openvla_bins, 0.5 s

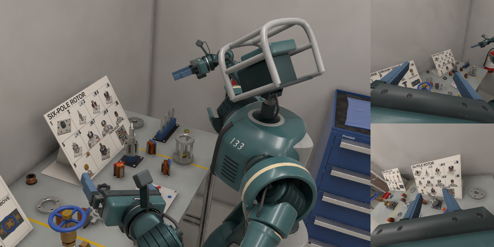R -36 -190 1554, -93 37 1, -11 -31 94, 50. L -144 115 796, -49 -40 77, 82 8 56, 110. Base. Camera 948, 9 -87 -49

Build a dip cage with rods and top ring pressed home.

135 141 180 110 195 122 115 128 128 128 128 128 128 255 128 128 128
